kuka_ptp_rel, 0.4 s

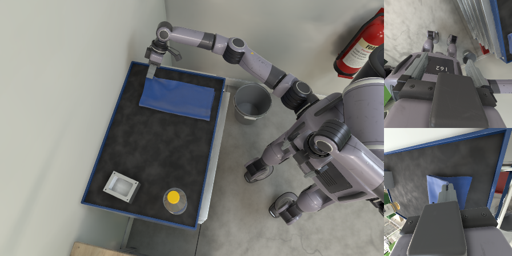R joints 106 76 -92 37 108 -81 -1, 456 -700 77, 53 14 -84, -49 -76 -43, 3. L joints 152 -3 -99 71 -28 100 -105, 274 -55 293, 0 0 -100, 0 -100 0, 94. Torso joints 354. Camera 655 -55 1070, -20 -31 -93, -84 54 0

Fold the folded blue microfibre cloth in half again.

R: PTP_REL {A1 -3.10, A2 3.32, A3 0.21, A4 3.20, A5 2.46, A6 5.79, A7 2.02}
R: GRIP(1.2)
L: PTP_REL {A1 0.00, A2 -0.09, A3 0.00, A4 -0.10, A5 0.00, A6 0.03, A7 0.00}
